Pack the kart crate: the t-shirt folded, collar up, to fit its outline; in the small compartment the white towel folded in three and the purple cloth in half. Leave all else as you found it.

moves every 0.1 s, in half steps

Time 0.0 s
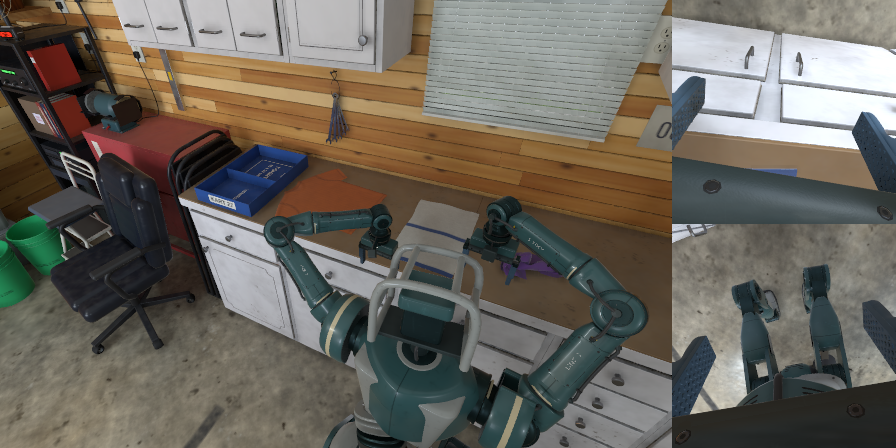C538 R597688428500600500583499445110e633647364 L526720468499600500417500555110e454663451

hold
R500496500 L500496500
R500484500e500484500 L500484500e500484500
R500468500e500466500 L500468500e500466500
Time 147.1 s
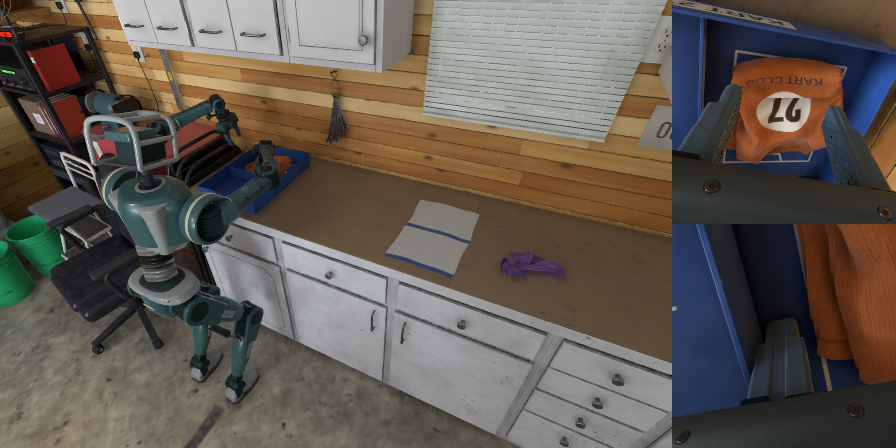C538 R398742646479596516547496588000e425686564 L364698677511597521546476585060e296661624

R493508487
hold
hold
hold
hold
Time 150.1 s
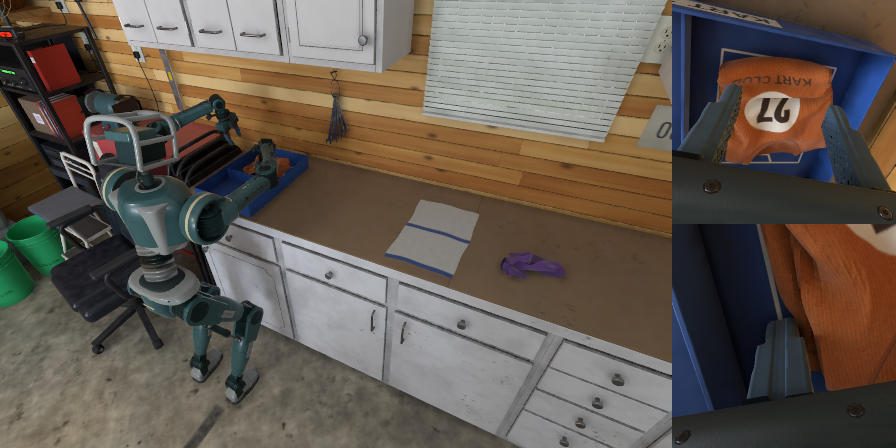C538 R399741647478596515547497588000e422686565 L364698677511597521546476585060e296661624

R510500517
R508500517
R507500513
R505500508
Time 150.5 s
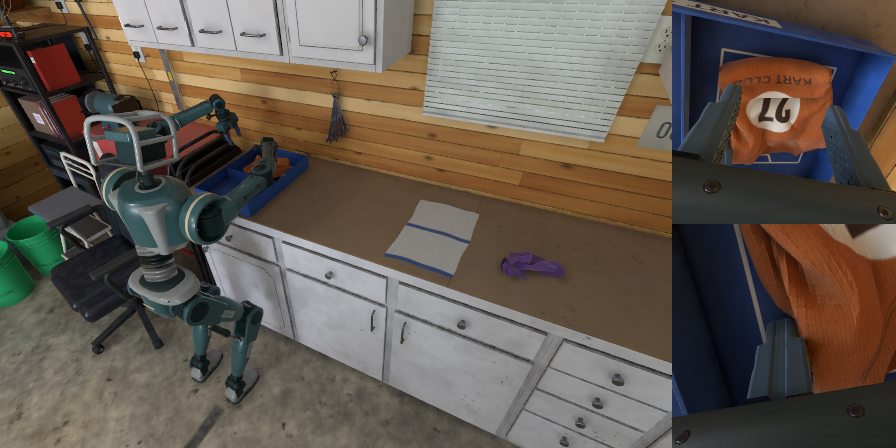C538 R401741651478596515547497588000e417686568 L364698677511597521546476585060e296661624

hold
hold
hold
R501486490
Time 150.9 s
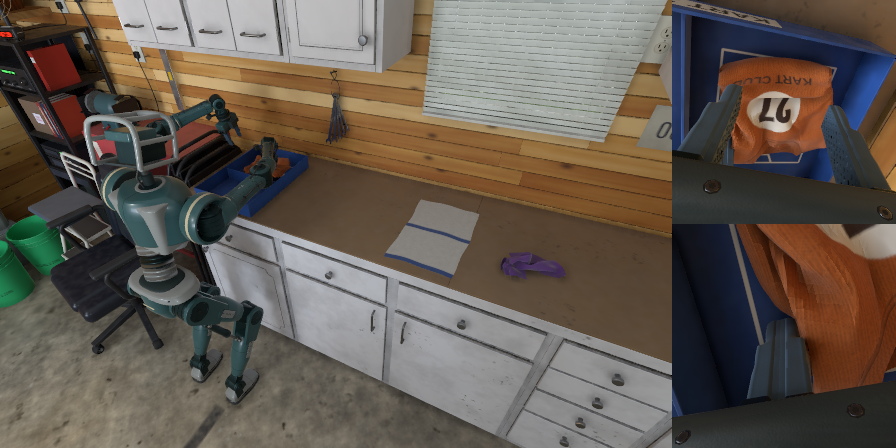C538 R401741651478597515547497588000e417686568 L364698677511597521546476585060e296661624

R502468478500500500512
R510452479502500496500
R519444488505500491523e527460485
R521440492505500491500
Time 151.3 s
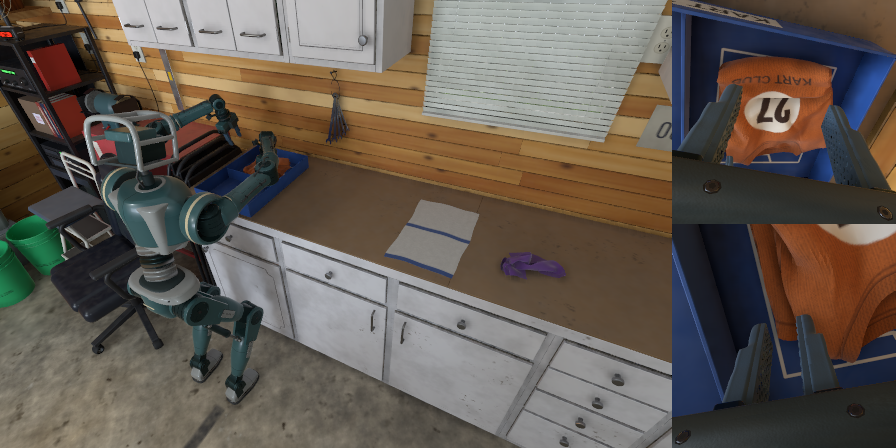C538 R404730647483597517547493588024e424680564 L364698677511597521546476585060e296661624

R521440492505500491517
R521440492505500489500
R521440494505500489516
R521440494505502491500
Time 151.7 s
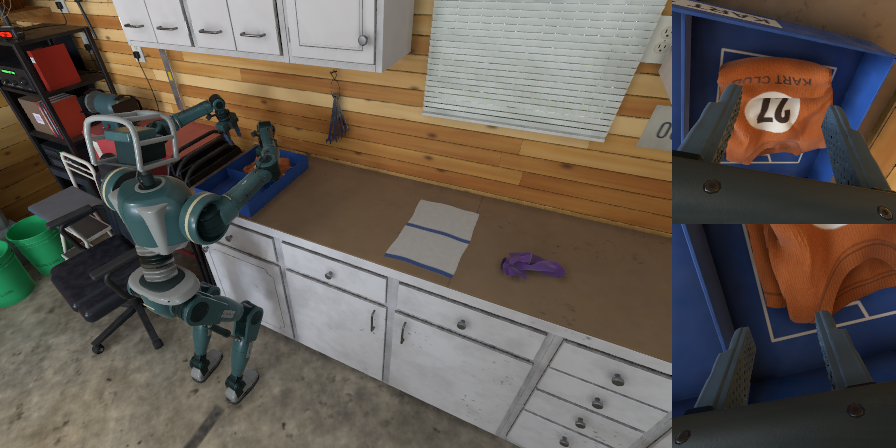C538 R408717646490597521547486587049e427673561 L364698677511597521546476585060e296661624

R521444492505502491500
R514466495503500494500
hold
hold
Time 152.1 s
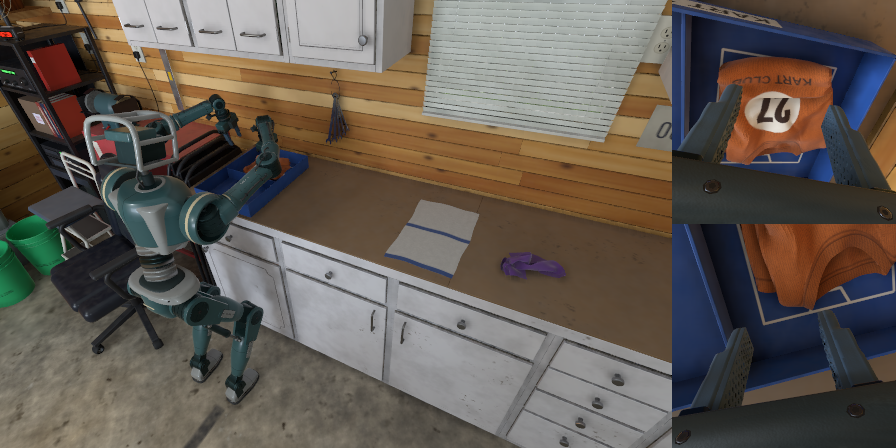C538 R411711645493597523546482587050e429669559 L364698677511597521546476585060e296661624

hold
R519496468496512500500e528488475 L487494471496500502507
R536492436492522501500e552480455 L472488445492500505514
R544488421490526501500 L467484433492500505500
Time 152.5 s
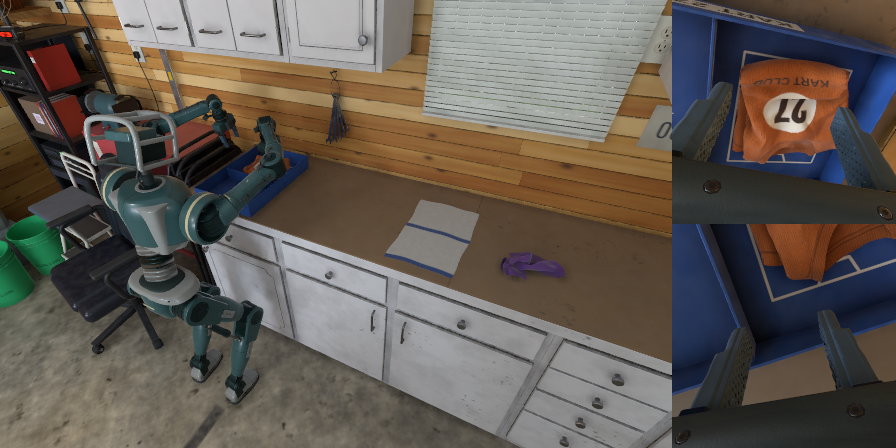C538 R415709636495598521555485582050e434667554 L360696669509598518546480586074e291659624

R542488423490526501503 L467486433492500505508
R543492425490528501500 L467488435490500505500e455484495
R542490423490528501500 L467488435490500503507
R542490421488526501500 L467486435490500505500
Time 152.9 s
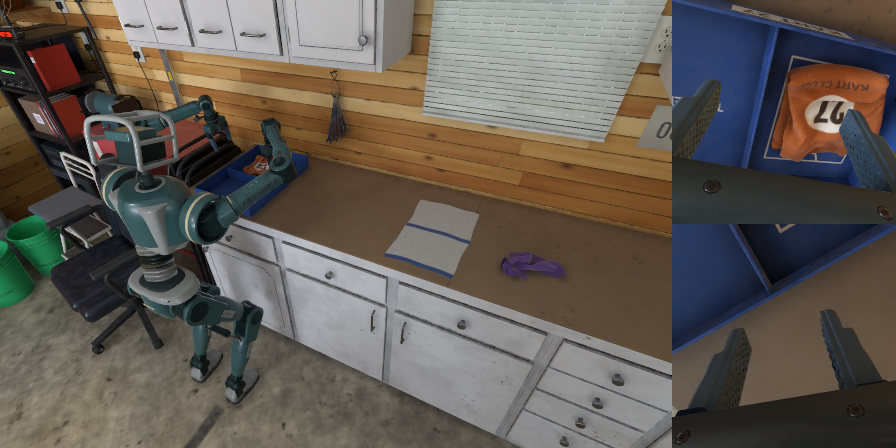C538 R424707619498599515571491570053e445665542 L353694655507599513547486587089e281657624

R542490423488526501500 L465486435490500505507
R543490425490526501500 L467488435490500505500
R540490424490526501500e528490441 L467488435490500505507
R540490424488528501500 L467486435490500505500
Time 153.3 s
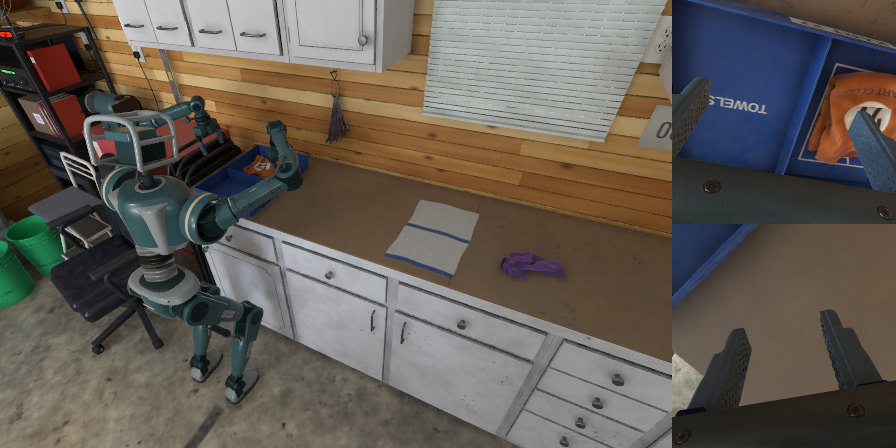C538 R433705603500600508584496555053e452664529 L346691641503600506547493588103e273656623

R542488423488526501503 L467486435490500505507e469488489
R541490425490526501500 L467486435490500505500
R539490430490524499500 L470486439490500505500
R524494455492516501500 L482492462
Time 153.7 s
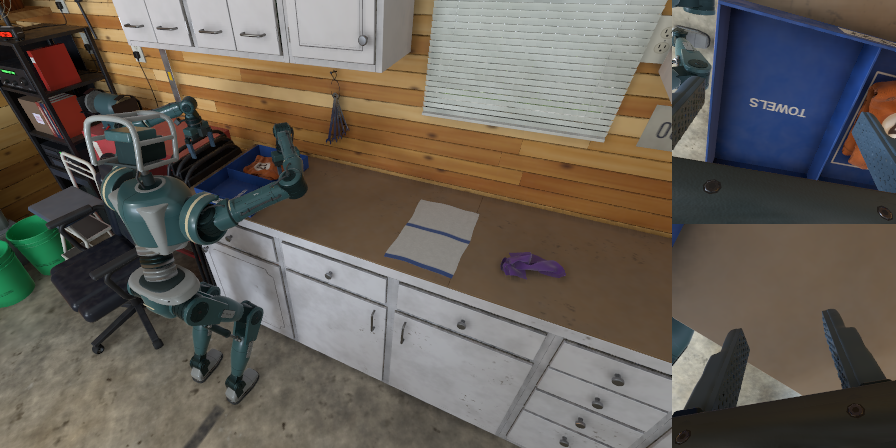C538 R442703587500600501592500538056e457664517 L340688628500600501547499588110e267654621

hold
R500502500
hold
L500500498
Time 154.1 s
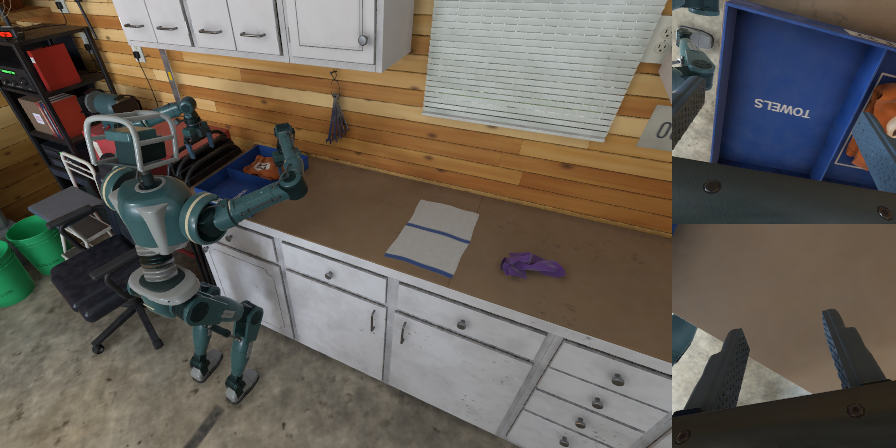C538 R442703587499600500593501537056e457664515 L339688628500600500547500588110e267654621

hold
hold
hold
R502500500
R510500497502502500500
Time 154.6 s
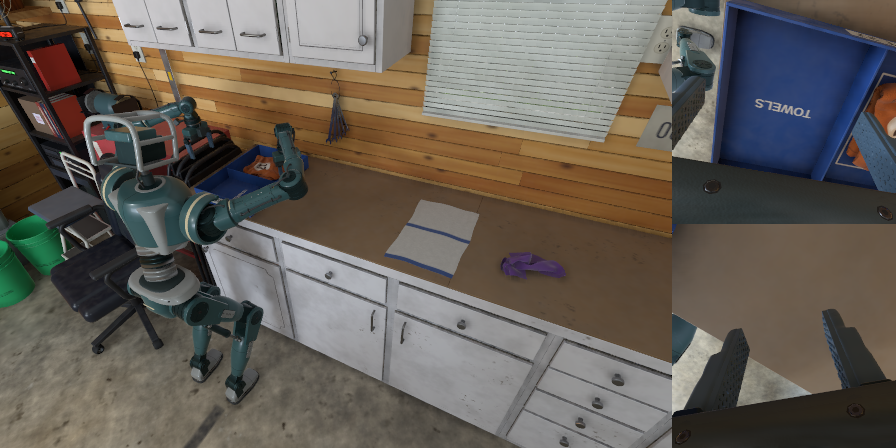C538 R442703587499600500593501537056e457664515 L339688627500600500547500588110e267654621

R523502492502504502500
R541506484503506506500
R560508474505510508500
R577512462507514507500
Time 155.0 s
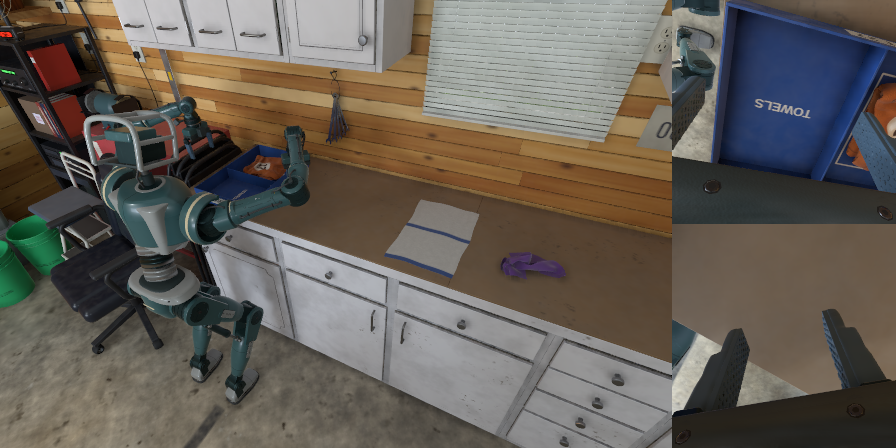C538 R453704582495600503595503531056e459667510 L339688627500600500547500588110e266654621

R589516449507516507500e514534438
R602522431505520508500e513544432
R612526412505522508500e508544421
R617530390505526506500e501540409
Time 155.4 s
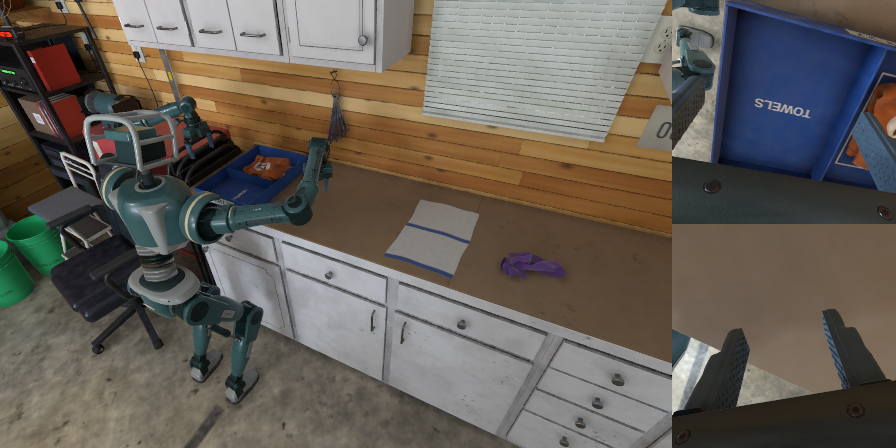C538 R475709566490599508598508517056e462675494 L339688627500600500547500588110e266654621

R615532370504528504500
R611532348502528502500
R601530329500530500500
R588528314496532500500
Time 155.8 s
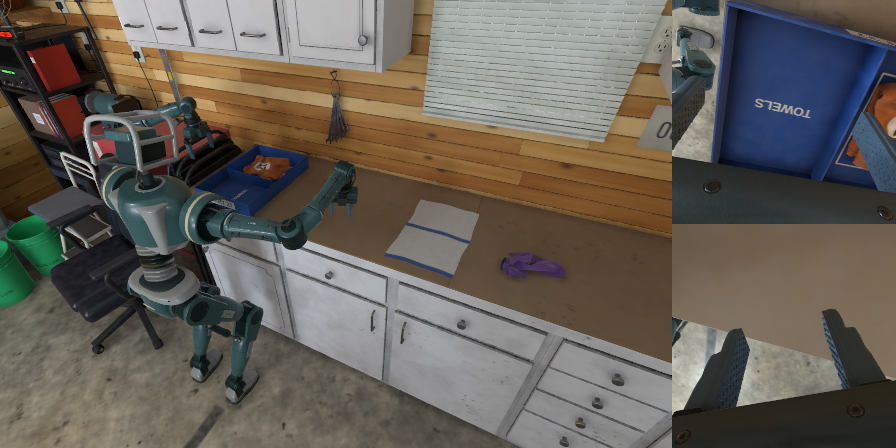C538 R498716531491599512599510495056e458682472 L339688627500600500547500588110e266654621

R570522304494532499500
R552514298494530497500
R532506300492528497500e447500415 Le500502500
R515498310490528497500e444492425
